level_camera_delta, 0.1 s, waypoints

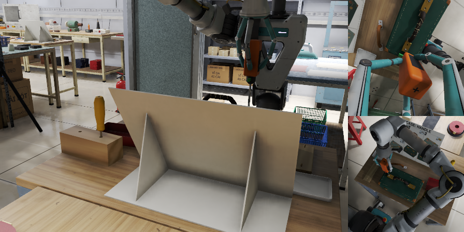R 239 167 970, 5 99 8, 48 -10 87, 35, tips 0 -15 196, 26 13 199, -23 15 199. Camera 1222, 0 32 95, 100 -1 0

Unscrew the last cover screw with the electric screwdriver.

R500505500499500501486t500525490i462479484m536479485
